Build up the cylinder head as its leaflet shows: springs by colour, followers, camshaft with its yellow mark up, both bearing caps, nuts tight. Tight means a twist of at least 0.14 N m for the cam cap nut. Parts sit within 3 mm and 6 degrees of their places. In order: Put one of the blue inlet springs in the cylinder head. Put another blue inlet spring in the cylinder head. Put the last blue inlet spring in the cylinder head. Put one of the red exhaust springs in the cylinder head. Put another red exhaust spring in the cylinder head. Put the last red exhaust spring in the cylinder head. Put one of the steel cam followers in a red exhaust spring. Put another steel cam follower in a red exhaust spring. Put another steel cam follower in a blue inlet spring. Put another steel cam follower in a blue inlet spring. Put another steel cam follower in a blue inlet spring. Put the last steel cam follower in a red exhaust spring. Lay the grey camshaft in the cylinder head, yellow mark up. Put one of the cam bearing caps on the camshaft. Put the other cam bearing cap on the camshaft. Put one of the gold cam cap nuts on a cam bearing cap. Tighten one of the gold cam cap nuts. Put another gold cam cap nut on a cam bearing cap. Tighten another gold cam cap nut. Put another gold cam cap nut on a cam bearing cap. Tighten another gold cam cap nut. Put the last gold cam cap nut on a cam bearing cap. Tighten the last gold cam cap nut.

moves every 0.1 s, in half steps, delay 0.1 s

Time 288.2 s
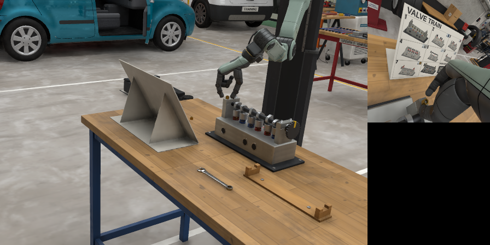C521 R553627678501600500401501512012t520534648i521578650m508552589r487548579e622591752

R500500500497426501500
R498500499497426501500
R500502500498428499500
R500502500498430499500
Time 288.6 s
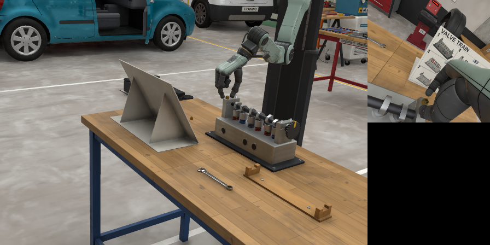C521 R553627678500600501410501456012t520534648i521578650m508552589r487548579e622597763

R498500499498430499500
R498500499498430499500
R498502499499432497500
R501500498499432497500
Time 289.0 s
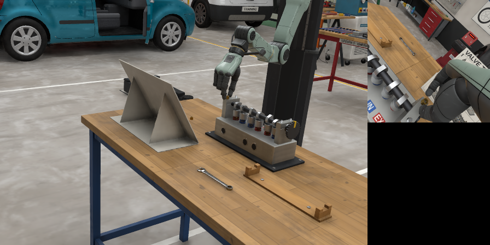C521 R553627678500600501445500416012t520534648i521578650m508552589r487548579e618598768

R501500498501430498500
R500502500501428498500
R500500500499428497500
R500500500499426497500
